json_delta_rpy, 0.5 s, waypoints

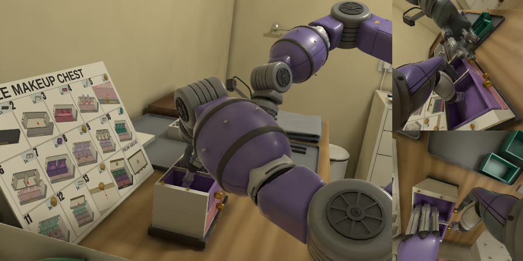R 529 7 107, 24 90 -37, -21 -32 -92, 15, tips 15 25 124, 15 69 125, 6 43 74, -10 41 65. L 603 44 86, 27 -3 -96, 1 100 -2, 30, tips 15 -24 124, 21 -69 125, 4 -69 125, -13 -70 122. Base. Camera 419 728 426, 24 -92 -32, -95 -28 9

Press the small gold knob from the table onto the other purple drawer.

{"right": {"position": {"x": 8.7, "y": 0.1, "z": 0.1}, "rotation": {"roll": 0.1, "pitch": -0.2, "yaw": -0.2}, "grip": 0.15, "thumb": {"thumb_x": -0.1, "thumb_y": 0.2, "thumb_z": 0.0}, "index": {"index_x": 0.6, "index_y": -1.5, "index_z": 0.0}, "middle": {"middle_x": -0.1, "middle_y": 0.1, "middle_z": 0.2}, "ring": {"ring_x": 0.0, "ring_y": -0.1, "ring_z": -0.7}}, "left": {"position": {"x": -0.4, "y": 0.5, "z": -14.0}, "rotation": {"roll": 1.3, "pitch": 0.5, "yaw": 0.0}, "grip": 0.37, "thumb": {"thumb_x": 0.1, "thumb_y": 0.1, "thumb_z": 0.0}, "index": {"index_x": 1.6, "index_y": -10.9, "index_z": 1.6}, "middle": {"middle_x": 0.0, "middle_y": -0.1, "middle_z": 0.0}, "ring": {"ring_x": 0.0, "ring_y": -0.1, "ring_z": 0.0}}, "base": {"forward": 0.3, "left": 0.0, "turn_left": 0.0}}
